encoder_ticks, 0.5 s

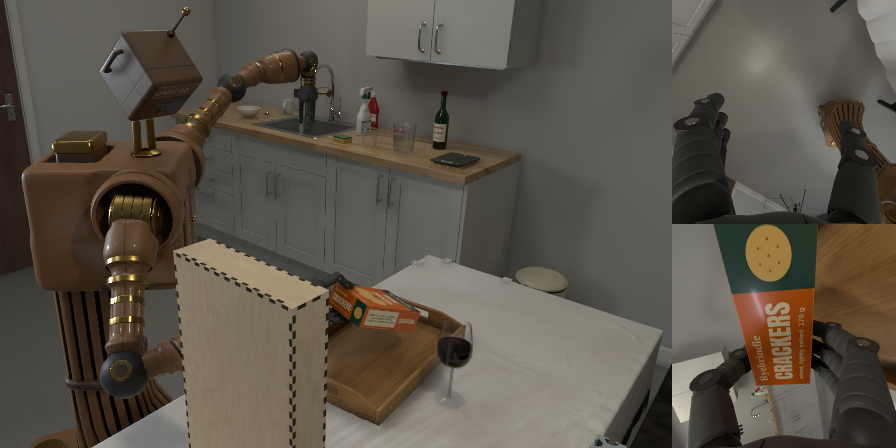R joints -5 44 130 -132 44 1, 563 -245 916, 82 45 -36, -32 -16 -93, 53, tips 0 -38 145, 23 32 147, 0 32 147, -23 32 146. L joints -34 136 37 144 -98 56, 509 686 1180, 0 0 -100, 0 -100 0, 126, tips 0 76 145, 23 -74 147, 0 -74 147, -23 -74 147. Torso joints 630. Camera 410 -1530 1618, 9 93 -36, 100 -9 3
1993,2548,3529,548,2554,2063,53,0,-38,145,23,32,147,0,32,147,-23,32,146,1664,3598,2471,3692,933,2685,126,0,76,145,23,-74,147,0,-74,147,-23,-74,147,630

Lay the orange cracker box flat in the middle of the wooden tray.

2014,2390,3409,592,2568,1829,38,0,-25,142,23,25,145,0,25,145,-23,25,145,1669,3596,2476,3687,933,2688,126,0,76,145,23,-74,147,0,-74,147,-23,-74,147,630
